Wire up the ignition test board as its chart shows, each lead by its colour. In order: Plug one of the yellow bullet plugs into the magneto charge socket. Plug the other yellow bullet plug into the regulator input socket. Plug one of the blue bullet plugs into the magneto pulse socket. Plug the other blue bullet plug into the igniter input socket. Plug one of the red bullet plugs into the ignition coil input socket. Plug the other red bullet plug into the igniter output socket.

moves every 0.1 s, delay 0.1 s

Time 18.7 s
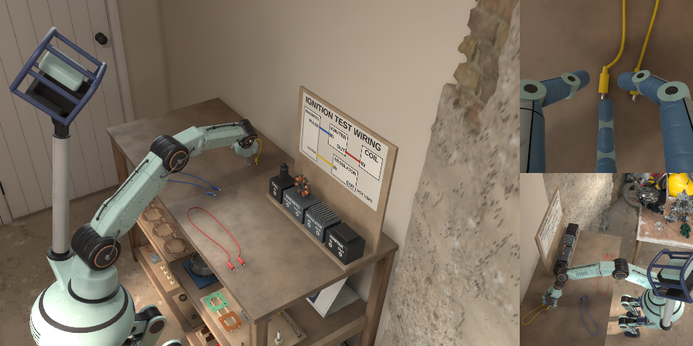C536 R485802700501581558590524465029t500475647i519511646m481511646e424736602

R501499499499515510500t500507497i491495496m509495496
R500499499500515510500t500514494i486492491m514492491
R499499499500514510500t500499501i505503502m495503502
R499499499499514511500
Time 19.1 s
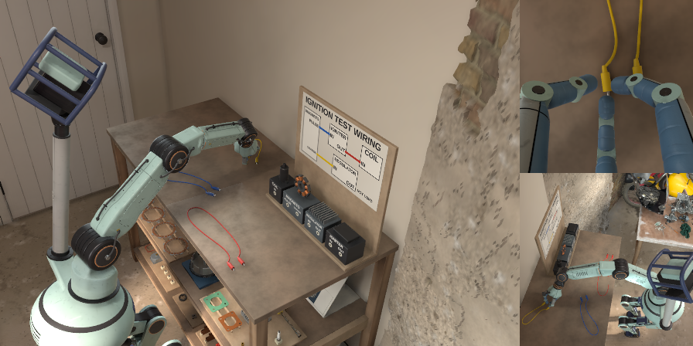C536 R485802699501582557575537446003t500487642i507504640m493504640e424736602

R500499499499515511500m488507506
R500499499499515510500
R500499499499515510500
R500499499499515511500
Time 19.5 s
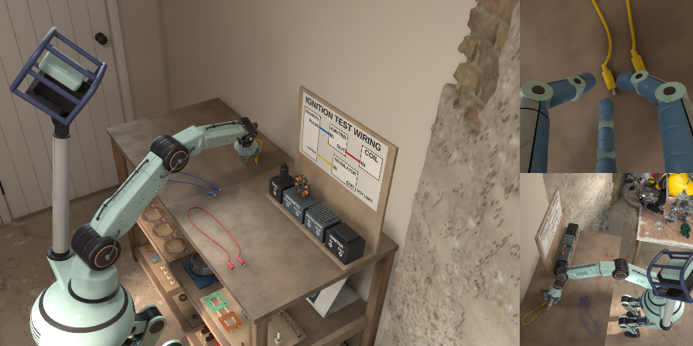C536 R485801699500583556557546432027t500478646i518511647m482511646e424736602

R500500498499515511500
R500500498499515510500
R499499499500514510500
R499499500500513510500
